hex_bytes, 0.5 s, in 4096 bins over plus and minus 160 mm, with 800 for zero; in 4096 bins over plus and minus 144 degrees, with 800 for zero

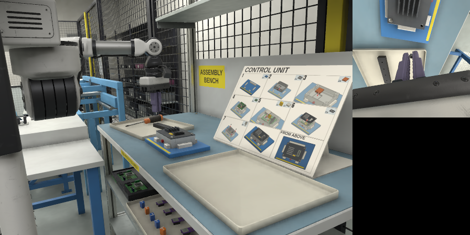R -82 172 1021, 0 100 1, -66 0 -75, 8. Base. Camera 1145, -1 20 98, 100 5 0

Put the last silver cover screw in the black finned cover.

9979D49457FF7FD683FFF800800800
